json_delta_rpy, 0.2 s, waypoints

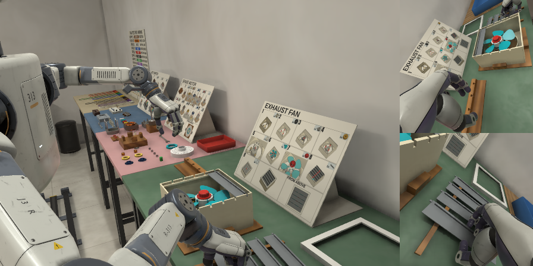R 486 -134 818, 4 0 -100, 99 14 4, 17, tips 18 25 106, 17 69 108, 6 45 66, -10 41 59, -21 40 54. L 420 420 1000, 0 0 -100, -77 64 0, 42, tips 15 -19 124, 23 -76 125, 6 -75 125, -10 -40 66, -21 -39 59. Base. Camera 353 -762 1346, 14 95 -29, 98 -17 -8

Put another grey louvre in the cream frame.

{"right": {"position": {"x": 0.0, "y": 0.0, "z": 40.0}, "grip": 0.02, "thumb": {"thumb_x": 0.0, "thumb_y": 5.0, "thumb_z": -1.0}, "index": {"index_x": 0.0, "index_y": -5.5, "index_z": -2.0}, "middle": {"middle_x": 0.0, "middle_y": 0.0, "middle_z": -0.1}, "ring": {"ring_x": -1.0, "ring_y": 0.9, "ring_z": -1.4}, "little": {"little_x": 0.0, "little_y": 0.9, "little_z": -0.9}}, "left": {"position": {"x": -0.4, "y": -0.1, "z": 0.1}, "thumb": {"thumb_x": 0.3, "thumb_y": 0.0, "thumb_z": 0.0}, "index": {"index_x": 0.2, "index_y": -0.7, "index_z": -0.1}, "middle": {"middle_x": 0.1, "middle_y": 0.2, "middle_z": -0.2}, "ring": {"ring_x": 0.0, "ring_y": 0.1, "ring_z": 0.0}, "little": {"little_x": 0.2, "little_y": 0.0, "little_z": 0.1}}, "base": {"forward": 0.0, "left": 0.1, "turn_left": 0.0}}
